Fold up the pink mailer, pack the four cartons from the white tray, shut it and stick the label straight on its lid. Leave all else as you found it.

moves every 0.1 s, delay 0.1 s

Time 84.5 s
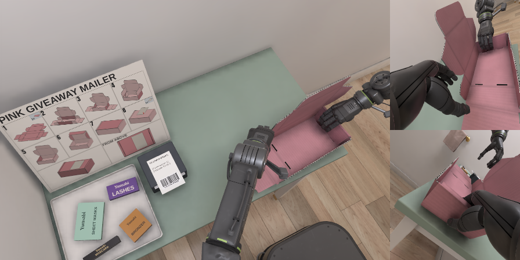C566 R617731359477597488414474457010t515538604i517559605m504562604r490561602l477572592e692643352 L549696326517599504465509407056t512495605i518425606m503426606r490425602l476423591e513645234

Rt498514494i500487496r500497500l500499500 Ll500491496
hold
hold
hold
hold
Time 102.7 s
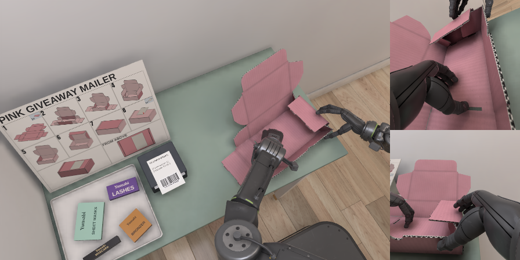C566 R605721357422563502470460587072t513497605i518581606m502583605r489582602l477581590e716676332 L566734342506600500463502407044t514488604i518432605m503431605r490431603l476429592e524663259

Rt500508501i500497500m501497500r500496500l500498501
Rt500516501i499493501m502494500 Lt498501500
Rt500523500i499489501m501492500 Lt498502500m501501501
Rt500516500i500494501
Rt500508499i500497499m500492500r500497500l500497501
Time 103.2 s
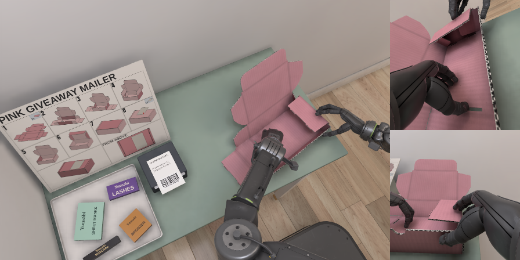C566 R605721357422563502470460587058t513509606i517575607m504583605r489578602l477579590e715676332 L566734342506600499463502407044t514489604i518432605m503432605r490431603l476429592e524663259

Rt500498499i500501499r500495500l500496501
Rt499496499i500502499r500495500l500496501
Rt499499499i500499499m499490500r500493500l500495500 Lt497502501
Rt499491500i500506500m499498501r500507500l500504499
Rt500491500i500507500l500509497
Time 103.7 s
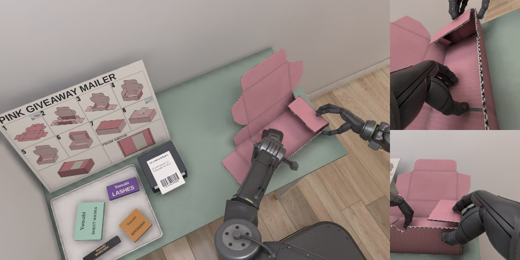C566 R605721357422563502470460587054t513510605i517572605m504582605r489574602l477572592e715676332 L566734342506600500463502407044t514489605i518432605m504432605r490431603l476429592e524663259

Rt500494500i500502500m499493501r501501500l501501500 Lt497502500m500499500
Rt500493499i500504499m499497500r500502500l500503499
Rr500502500
R498499501500497501500i500504500 Lt497503500
R499497504502494502500t500498500m499497501
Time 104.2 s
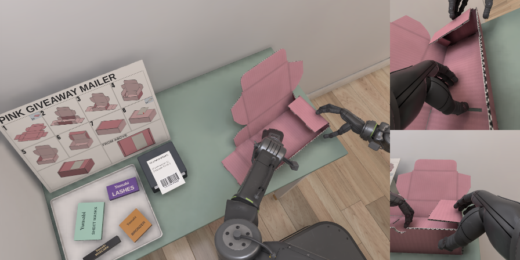C566 R605721357422563502470460587070t512499604i517580605m504583605r489581602l477580590e715676332 L566734342505600499463501407044t513489605i518432605m504432605r490431603l476429592e524663259

R496497508
R493498510501496500500 Lm500499501
R491500508503497494500 Lt497504500
R492501505505496488500
R494502502505495485500
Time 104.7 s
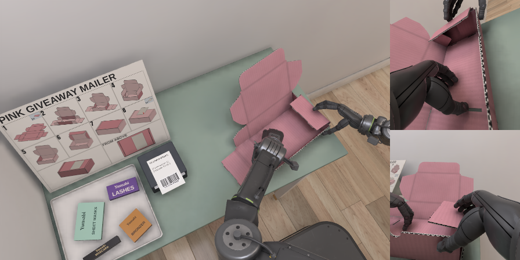C566 R603720360423564499464458583073t513495604i517581605m503580606r489582602l476581589e714675333 L566734342505600499463502407044t513489605i518432605m503432605r490431603l476429592e524663259

R496503501503494485500t500503501
R497504501501494486500m499500500
R497505502500495487500t499503501
R497505502500497490500 Lt497505499
R498505501499498494500t498503501
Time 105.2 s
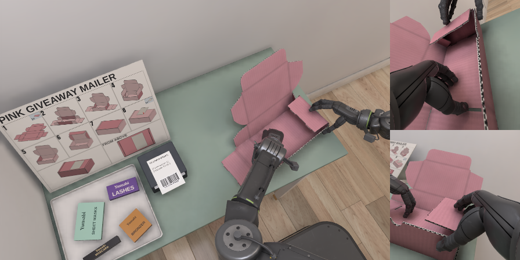C566 R602721361437578497450463578074t514496605i517581605m505582605r489583602l476581589e710666341 L566734342506600500463502407044t512489605i518432605m503432605r490431603l476429592e524663259

Rt498504500m497498501 Lm500499500
hold
Rt498504500m496497502r501499501 Lt499503500
Rt498504500 Lt500503501
R500506497498503499500r501498501e497499502 L498505500499504500500m501499501
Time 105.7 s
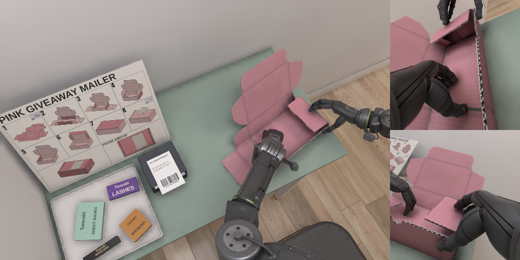C566 R602721361439579497448463577073t513496604i517581605m506583605r489583602l476581589e709664342 L566734342506600500463502407046t511491604i518432605m503431605r490431603l476429592e524663259

R502506493498508499500m495496502r501498500 L497505502500508500500t501503501
R503505489498511499500 L496506503500511500500
R503505487498512498500 L496506503500512500500t499502500
R504504485498512498500m495490500r501495500 L497506504500512500500t496500500
R504504485498512499500t501500501m496488500 L497506504500512499500t495497500i500502500m499499501e504500507
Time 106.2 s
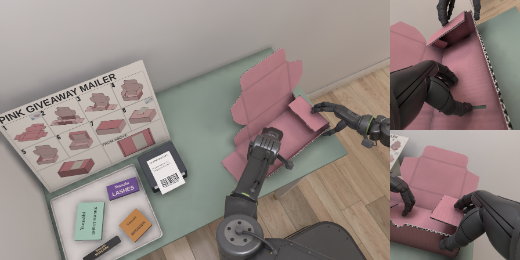C566 R603721358439579505458463583073t511500604i517581605m503589606r490584602l476581589e709665342 L565734343505600498451501413048t518493605i518432605m504434605r490431603l476429592e524661261

R503504489498508499500t501498500m497486500 L498506503501509499500t494490500i500504500m499499501
Rm498485500r500496501 Lt495484499i500506500m499500500
Rm499484500
Rm499483500 Lt494487499i500501500m500499500
Rm499483500 Lt493490500i500498500m500499501
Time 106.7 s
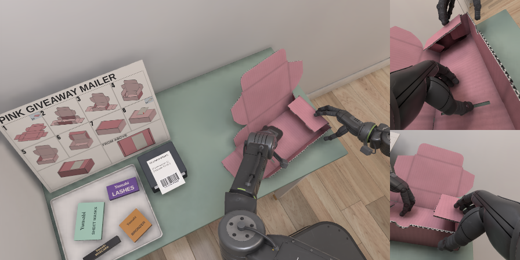C566 R604721355440579510466463586074t512498604i517581605m502587605r490581602l476581589e708668341 L565734344505600498444501417044t520492604i518437605m503435604r490431603l476429592e525661263

Rm499483500 Lt493492500i500497500m500498501
Rm499483500 Lt493494500i500497500
R501504502497495501500m499482500r499499500 Lt493495500m500497501
R503502506497487504500r499500500 Lt494496500i500498500
R505501510498481506500m499482500r499501500
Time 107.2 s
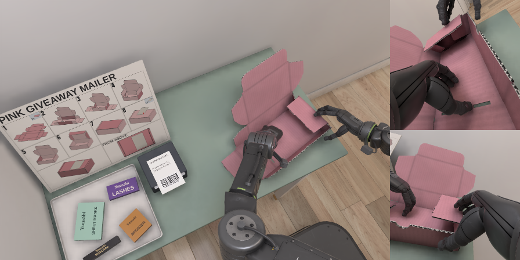C566 R604720355439579508463463585072t512498604i517581605m503583605r489579602l476581589e708668341 L565734344505600498443501418044t519492604i518434605m504435604r490431603l476429592e525661263

R506500511498480506500r500502500
R503501509498486504500m499488500 Lt494496500
R498502507499495501500m499492500 Lt494496500
R493503506500502499500m499495500e491499505 Li500499500
R491504506500505498500m499499501e487498507
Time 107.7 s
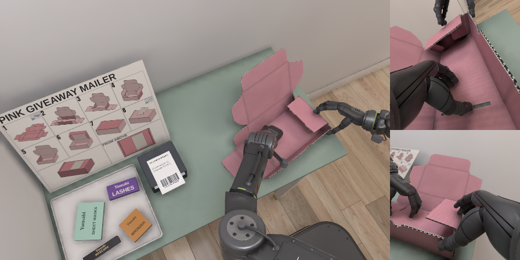C566 R605719359433574495449460577067t512497604i517581605m503571605r489581602l476581589e714666339 L565734344505600498444501417045t519492604i518433605m503435604r490431603l476429592e525661263

R490507505499503495500m499503502
R491509504498499491500t501502501m499507502
R493509503498497491500m498509502
Rt501505501m497509502 Lt495497500
Rt501506501m497508502
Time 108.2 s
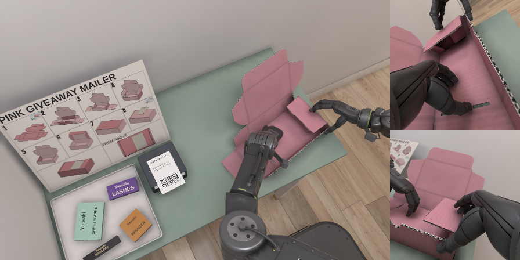C566 R603720360439579496447464577072t512494604i517581605m504575604r489581602l476581589e709663343 L565734344505600498444501417046t518492604i518432605m503434605r490431603l476429592e525661264

Rt501506501m496507502
Rm496505502
Rt501505501
Rt501505501
hold
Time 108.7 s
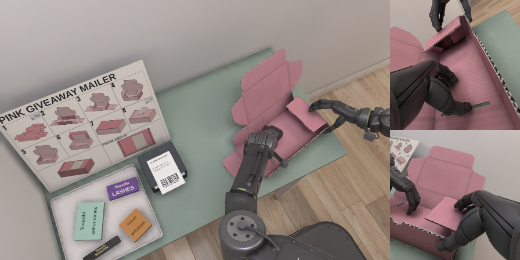C566 R602720361440580495447464577075t513496604i517581605m504585606r489581602l476581589e708662343 L565734344505600498444501417046t518492604i518432605m503434605r490431603l476429592e525661263

R499505502t500505501m497497500
R500505503499501499500t500505501m497496500
Rt500505501m497495500 L499499499
Rm497495500r501500500 L498490499
Rt499504500m497494500 L499474499
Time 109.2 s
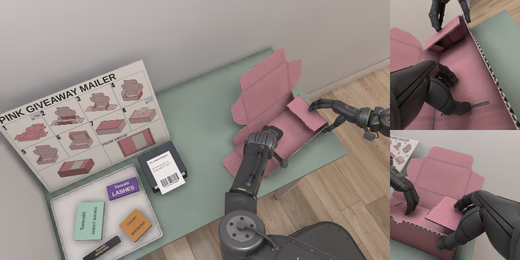C566 R602720361440580496447464577073t514498605i517581605m503585605r489582602l476581589e708662343 L565734344505600498443501418045t515490604i518432605m503433605r490431603l476429592e525661263

L500458499t499500500m500499500
Rm497492501 L499456495500496497500
Rt498502500m497491501 L494466490500489492500
Rm497490501 L491476487500484488500e487489475
Rt498501500m497489501 L489481485500482486500
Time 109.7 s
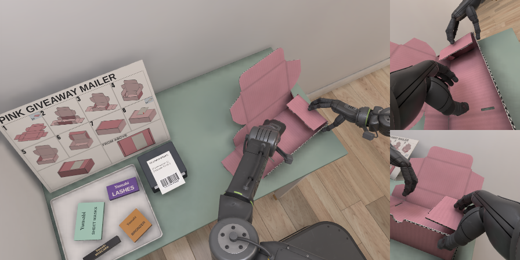C566 R602721362440580496447464577072t513499605i517581605m504586605r490583602l476581589e708662343 L563719342511599499450505414045t513489604i518432605m503432605r490431603l476429592e521654258

L489481484500481486500
Rt498501500m497488501 L489481484500481486500
Rt499500500m497487501 L488481484500481486500
Rt499500500m497486501r500498500 L487482484499481485500
L485483487500481485500
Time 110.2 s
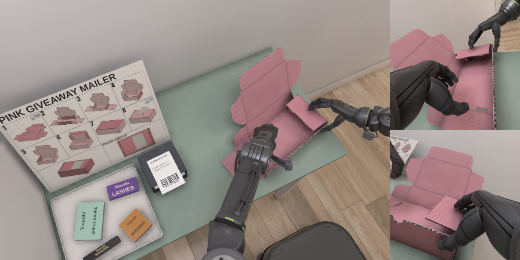C566 R602721362440580496447464577073t513498604i517581605m503585605r490582602l476581589e708662343 L559710335531595506479513403045t513489604i518432605m503432605r490431603l476429592e516651245

Rm498485500 L482485490500481486500
Rm498485500 L478488495500482486500
Rt499500500m498484500 L476490499500482486500
L475493503500481486500
Rm498483500 L476496504500481487500
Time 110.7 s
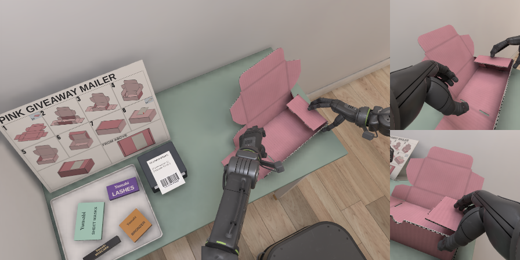C566 R602720362440580496447464577073t512498604i517581605m503585605r489582602l476581589e708662343 L551704333547587516508514401045t513489604i518432605m503432605r490431603l476429592e514649234

L475497505500481487500
Rm498482500 L476497505500481486500
Rm499481500 L475497505500481486500
L475497505500481486500
Rm499481500r501500500 L475497505500481487500
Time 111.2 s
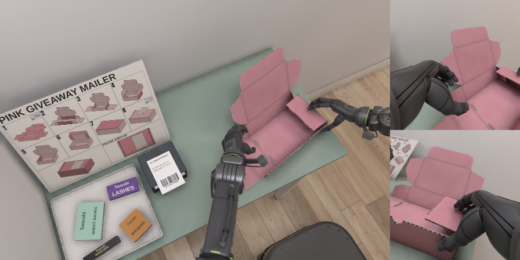C566 R602720362440580497447463577073t512497604i517581605m503584605r489581602l476581589e708662343 L539702336558575533541508409045t513489604i518432605m503432605r490431603l476429592e514649230

Rm499480500r500501500 L475497505500481487500
L476497506501481487500
Rm499479499 L477498507501480487500
Rt500502501 L484502511500480486500
L492506516500481486500
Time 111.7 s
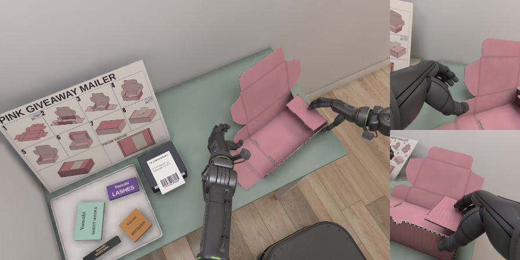C566 R602720362440580497447463577073t512497604i517581605m503584605r490582602l476581589e708662343 L528701339560562551566497425045t513489604i518432605m503432605r490431603l476429592e514651228

Rm499479499 L501510519500481486500
L507512519500480486500
Rm498478499 L511512519500480486500
Rt500502500m498478498 L514512519501480487500
L516513521501485490500
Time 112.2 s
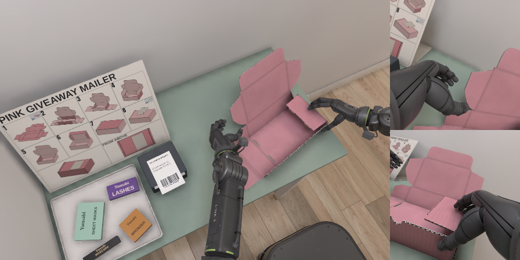C566 R602720362440580497447463577073t513497605i517581605m504583605r490582602l476581589e708662343 L529705348555550567582480447045t513490604i518432605m503432605r490431603l476429592e518664231

L517514522e516526522
L518515524500496498500e514519525
Rt500503500 L519515524
L516511519
Rm499478499
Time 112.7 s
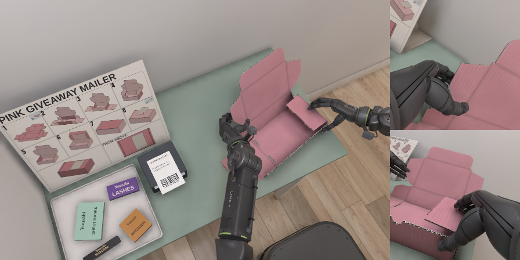C566 R602720362440580497447463577072t513497604i517581605m503582605r490582602l476581589e708662343 L536711358551546573586475456045t513490604i518432605m503432605r490431603l476429592e525676240

hold
hold
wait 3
L500500501
hold
hold
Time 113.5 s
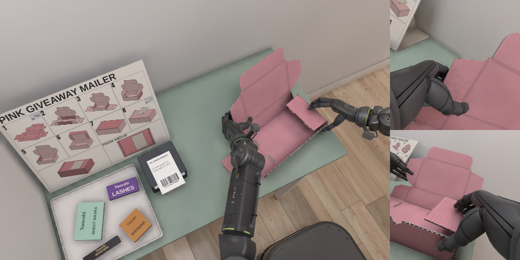C566 R602720362440580497447463577072t513497604i517581605m504582605r490582602l476581589e708662343 L537712360550546573586475456045t513490604i518432605m503432605r490431603l476429592e527678243

hold
Rt500503501m498478498 Lt500499500i500501500m500501500r500501500
Lt500495500i500505500m500505500r500505500l500504500
hold
Lt499495500i500505500m500505500r500505500l500504500
Rt500504500 Lt499496500i500505500m500505500r500506500l500504500
Lt500496500i500505500m500505500r500506500l501504500
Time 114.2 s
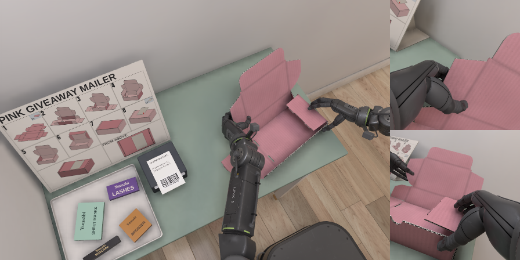C566 R602720362440580497447463577072t513497605i517581605m503582605r490582602l476581589e708662343 L537713360550546573586475456035t513485604i518437605m504437605r490436603l476434592e527678243

Lt500496500i500505500m500505500r500506500l501504500
Lt500496500i500505500m500505500r500506500l500504500
Rm498477498 Lt500496500i500505500m500505500r500506500l500504500
Lt500496500i500505500m500505500r500506499l500504500
Lt500496500i500505500m500505500r500506499l500505500
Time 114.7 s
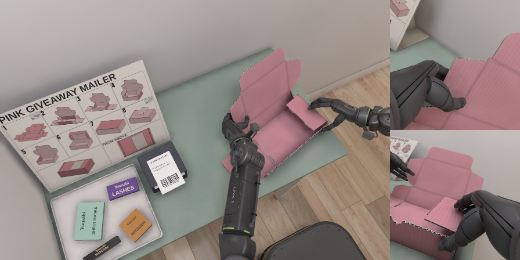C566 R602720362440580497447463577072t513497604i517581605m503582605r490582602l476581589e708662343 L537713360550546573586475456021t513479604i518445605m504445605r490445603l477440592e527678243

Lt500496500i500505500m500505500r500506500l500505500
Lt500496500i500505500m500505500l500505500
Rt500504501 Lt500495500i500505500m500506500r500505500l500506500
Lt500495500i500505500m500506500r500505500l500506500
Lt500495500i500505500m500505500r500504500l500506500
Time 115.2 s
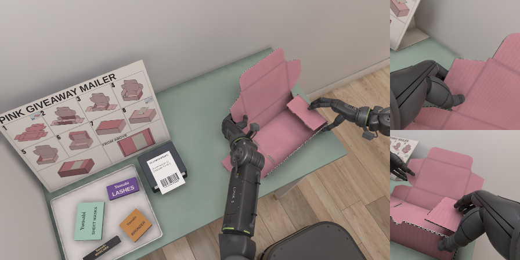C566 R602720362440580497447463577072t513497604i517581605m503582605r490582602l476581589e708662343 L537713360550546573586475456008t513473605i518453605m504453606r490454602l477448592e527678243

Lt500495500i500499500l500506500
Lt501490496i499506497m500503498r500505500l500508500
Lt503475488i499513494m500506496
Lt505464478i498520489m501511493r501507497
Lt505464477i498521489r502509495
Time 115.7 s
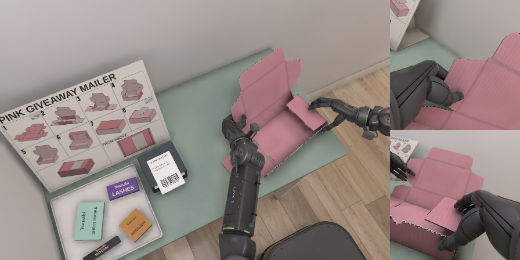C566 R602720362440580497447463577072t513497605i517581605m503582605r490582602l476581589e708662343 L537713360551546573586475456000t513468604i518457605m503457605r489458604l476458592e527678243

Li497521488m502511493
Li497522488
hold
L501498498501502500500m502511494
Rt500503501m499477498 L503495494503508502500
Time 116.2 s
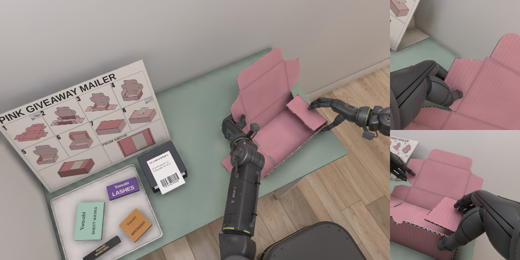C566 R602720362440580497447463576071t512498605i517581605m503582605r490582602l476581589e708662343 L537713360551546573586475456000t513467603i518457605m502458604r489460603l476460592e527678243

L506492490505515503500
L510492486506520504500
L513493484506522505500
R501507498 L516495483505523506500
L515496483504521506500
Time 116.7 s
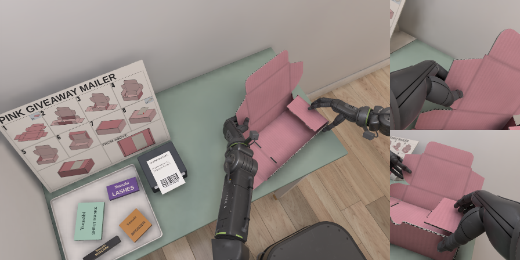C566 R602720362440580497447463577071t512496605i517581605m503579605r490582602l476581589e709662343 L541710356563544564576483437000t514466603i518457605m504458605r489460602l476460592e522671240

Rt501505500m498481499 L511499487502514504500
Rm498483499 L506502492
R502506498498501499500t502504500m498484499 L504503497
Rm498485499
Rm498486500
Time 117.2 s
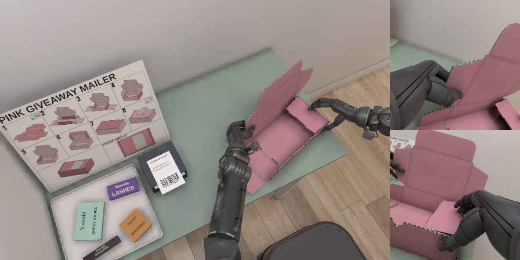C566 R602720362440580497447463576069t511498604i517581605m504577605r490582602l476581589e708662343 L544710350572545553563489423000t514467604i518457605m504458605r489460603l476460592e518661240

Rm498487500 Lt503465478r503509495
Rm498488500
R502506499497501500500t502503501m497489500 Lr501508495
R503506499496501504500 Lr499506496
R504506500494501508500m497490500
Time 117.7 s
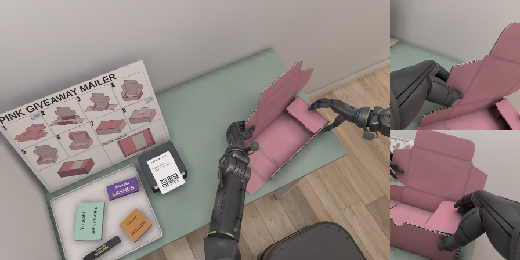C566 R602720362439579497448463577069t512498604i517581605m504577606r490582602l476581589e709662343 L544710350572545553563489423000t513467604i518458605m504458605r489460602l476460592e518661241

R505506500493501511500m497491500 Lm501510494r503508496
R506506500493502512500t502502500
R506507500493504511500m497492500 Lr501507496
R506507500494505510500m498492499
R505506499494506510500m498492499
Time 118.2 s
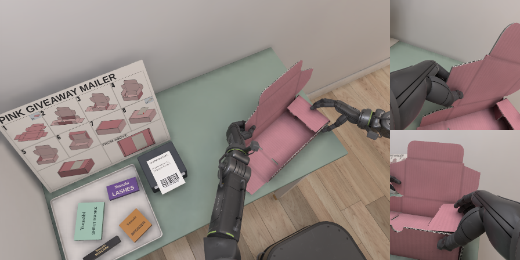C566 R603720362426567493456461581069t514498605i517581605m503579606r489582602l476581589e714672336 L544710350572545553563489423000t513467604i518458605m502459605r490460602l476460592e518661241

R504506499494506509500m498492500
R503505499m498492500 Lm503510494r503508496
Rt500501501r500497501
hold
R501504498498501500500t499501500r500496501 Lr501507496
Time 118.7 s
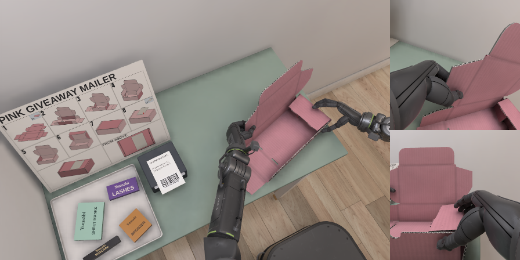C566 R604721362420559495465460585071t514498605i517581605m503581605r490584602l476581589e716679330 L544710350572545553563489423000t513467604i518458605m502459605r491460602l476460592e518661241

Rt499501500
Rr500495501
R502504499t499501500m498492500
R505503500498501500500r500494501e502504495
R508503502498502500500t499501500e504505493
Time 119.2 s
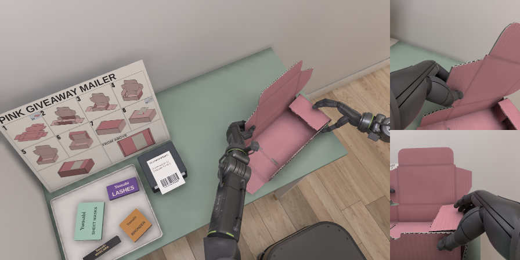C566 R604721362419559495466460585071t513498605i517581605m503581605r490584602l476581589e716679330 L544710350572545553563489423000t513467604i518458605m502459605r490460602l476460592e518661241

R509504504498502499500t498501500m498492499e504503494
R508504505497501498500r500494500e503500498
R507504505497499498500r500494500e502497501
R507504504497499498500m498493500e502496503
hold
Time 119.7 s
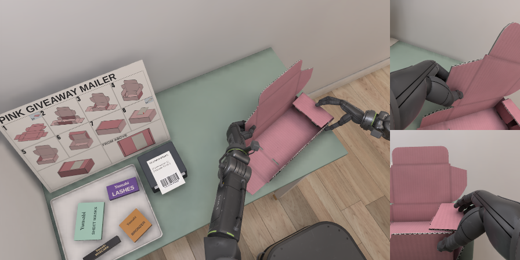C566 R607721365420560495466462586072t512497604i517581605m503581605r489582602l476581589e718680328 L545710350572545553563489423000t513467604i518458605m502459605r490460602l476460592e518661241

Rt499502500
hold
Rr501496501
Rm498493501
Rt499503501
R500502496500501502500r502496501
R500501494502503505500t500503501m498494501e500520481
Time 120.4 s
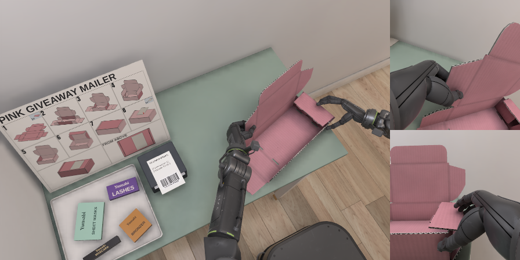C566 R608721365420560495466463586072t512497604i517581605m503581605r489581602l476581589e718679328 L545710350572545553563489423000t513467604i518458605m502459605r490460602l476460592e518661241

R496499490503503507500e498527475
R492499488504502507500r501497500e494528474
R489499489504499505500m499496500e491525478
R489500491503497503500e490520483
R491500493502496501500t502503500m500499499r500499500
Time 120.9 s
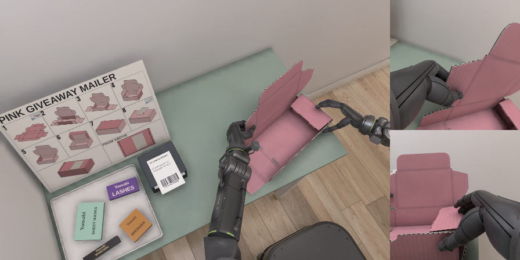C566 R605721362416554499471455585070t511497605i517581605m502577606r491580602l476581589e717689320 L545710350572545553563489423000t513467604i518458605m502459605r490460602l476460592e518661241

R493500495500496499500
R496500497500497499500m500501500r499500500
Rm500503500
Rt502502500m501504500
Rr499500500
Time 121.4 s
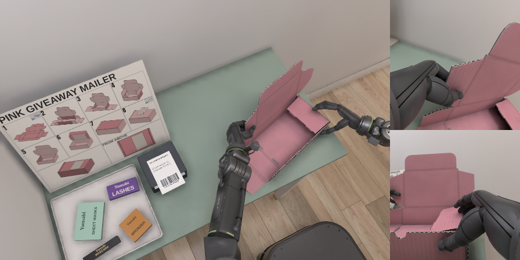C566 R603721360416554496467455583070t512498604i517581605m502579605r490581602l476581589e716690319 L545710350572545553563489423000t513467604i518458605m502459605r490460602l476460592e518661241

Rm501502500
R499500499500499499500
R498499500501497493500r499500501 Lt502465478m502511494
R498499502502494488500t501501501
R499499504503493483500
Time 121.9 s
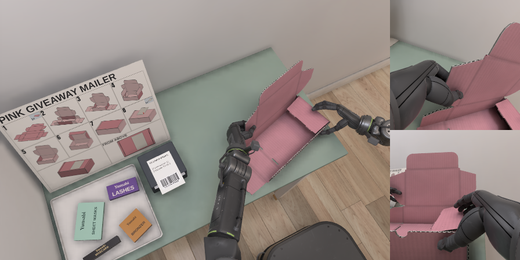C566 R603720360418557495463455582071t513498604i517581605m503581605r489582602l476581589e716689321 L545710350572545553563489423000t513467604i518458605m503459605r490460602l476460592e518661241

R500500504504492482500r500499500 Lm501510494
R500500503504492481500t499501500
R500501503504493481500
R499500502505494480500
R499501500507496479500r500497501
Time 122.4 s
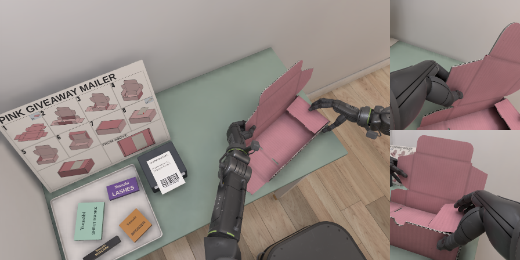C566 R603721362437577492445462574071t514498605i517581605m503581605r489584602l476581589e712669338 L545710350572545553563489423000t513467604i518458605m503459605r490460602l476460592e518661241

R498501499509496478500t499500500
R498501499510497478500t498500500r500496501e469458522
R497502498509497479500t499500500
R496502497508498481500r501495501
R496503495508498482500
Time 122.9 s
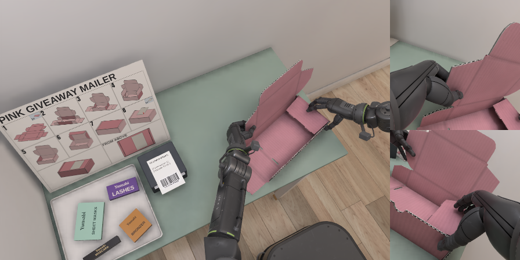C566 R602721362463593503432471567072t513497604i517581605m504582605r488583602l477581589e702652349 L545710350572545553563489423000t513467604i518458605m503459605r490460602l476460592e518661241

R495503494507498483500
R492504492504498485500
R490505490500498488500r503495502
R489505489498499490500
R490505491497499491500r502496501e471486502
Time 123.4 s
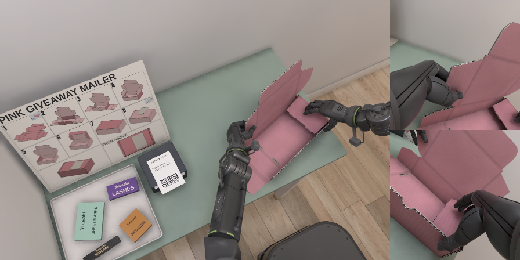C566 R600722360483598510426481564072t512497604i517581605m503582605r490582603l476581589e689643352 L545710350572545553563489423000t513467604i518458605m503459605r490460602l476460592e518661241

R494503495496499491500e474485501
R498504498494499490500e479489500
R500505500492500490500t501501500r500500499e487492500
R501506501492500491500r499501500e488493500
R501504501494500494500r499501500e490496500 Le499498502
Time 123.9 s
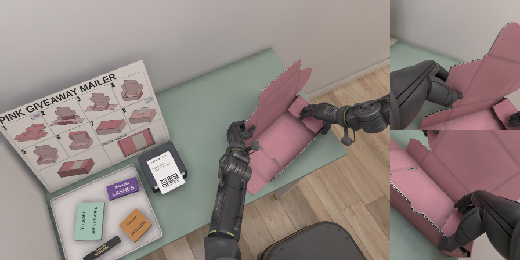C566 R598724358497600502424497564072t513497604i517581606m503582605r491580602l476581589e680639352 L545710350572545553563489423000t513467604i518458605m503459605r490460602l476460592e518661241

hold
hold
Rl500501500 Lm502511493r501507496
Rr499501500
R501501500500499500500
R504501500500492500500t500502501e506504500
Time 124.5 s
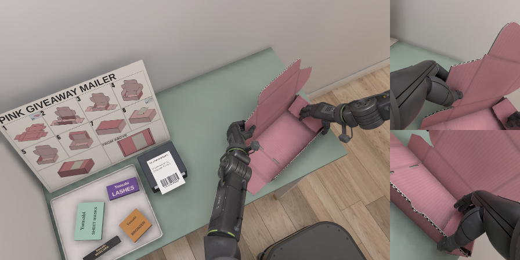C566 R598725358501600498423502564072t513497604i517581605m503582605r490581602l477582589e678637352 L545710350572545553563489423000t513467604i518458605m503459605r490460602l476460592e518661241

R507501500501485501500r499500499e514504501
R510502500501480501500t499502501e516502501
R510502500500478502500e514500500
R510501500500478501500e512497500
R509502500500478502500e507495500
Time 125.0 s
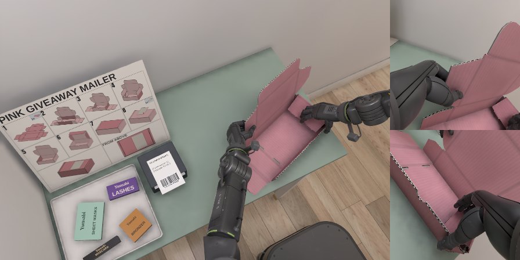C566 R601726358501600499411501546071t513498605i517581605m503582605r489582601l477583589e683638352 L545710350572545553563489423000t513467604i518458605m503459605r490461602l476460592e518661241

R508503503500478502500r500499501e499489501
R506501506500478503500t499500499
R504499508500482503500
R503498508501486503500t499499499
R503498505501489503500t500499500e479481497 L501499499
